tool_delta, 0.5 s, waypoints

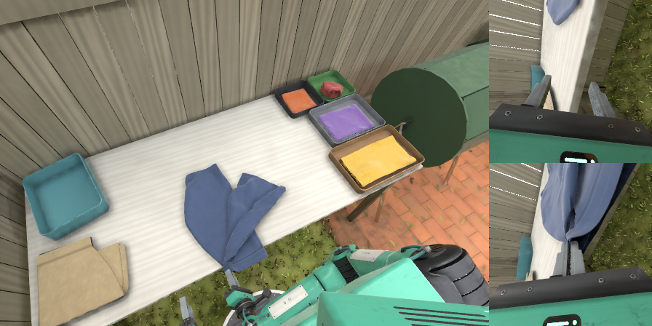R -36 1043 168, -42 35 84, 58 81 -5, 3. L -181 1024 62, -36 34 87, 16 94 -30, 62. Base. Camera 1067, 2 85 53, 100 -2 0

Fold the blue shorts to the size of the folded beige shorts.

R500500500500500500515 L500500500 B500500500
